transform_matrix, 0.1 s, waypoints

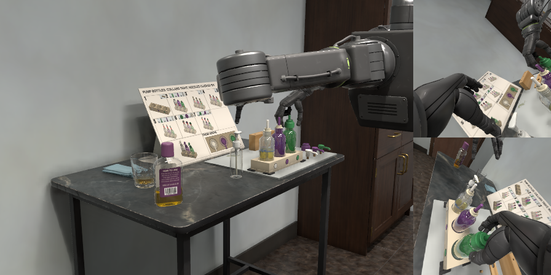R 439 -129 145, -2 -3 -100, 67 74 -4, 44, tips 12 11 105, 20 68 106, 6 67 105, -8 34 55, -18 33 49. L 475 135 221, 47 -43 -77, -57 51 -64, 80, tips 13 7 104, 18 -86 105, 3 -85 106, -11 -86 103, -24 -86 87. Base. Camera -310 1153 397, 65 -73 -20, -75 -66 -1
right matrix: -0.744 0.668 -0.021 0.439 0.668 0.743 -0.031 -0.129 -0.005 -0.037 -0.999 0.145; gripper: 0.044; thumb: 0.012 0.011 0.105; index: 0.020 0.068 0.106; middle: 0.006 0.067 0.105; ring: -0.008 0.034 0.055; little: -0.018 0.033 0.049
left matrix: -0.669 -0.572 0.475 0.475 -0.744 0.512 -0.430 0.135 0.003 -0.641 -0.768 0.221; gripper: 0.080; thumb: 0.013 0.007 0.104; index: 0.018 -0.086 0.105; middle: 0.003 -0.085 0.106; ring: -0.011 -0.086 0.103; little: -0.024 -0.086 0.087
base: 0.000 0.000 0.000

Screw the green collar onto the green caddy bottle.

right matrix: -1.000 0.011 -0.003 0.442 0.011 1.000 -0.013 -0.128 0.003 -0.013 -1.000 0.147; ring: -0.008 0.034 0.056; little: -0.018 0.033 0.050
left matrix: -0.668 -0.572 0.475 0.475 -0.744 0.511 -0.431 0.136 0.004 -0.642 -0.767 0.220; thumb: 0.013 0.007 0.105; middle: 0.004 -0.086 0.106; ring: -0.011 -0.086 0.102; little: -0.023 -0.086 0.087
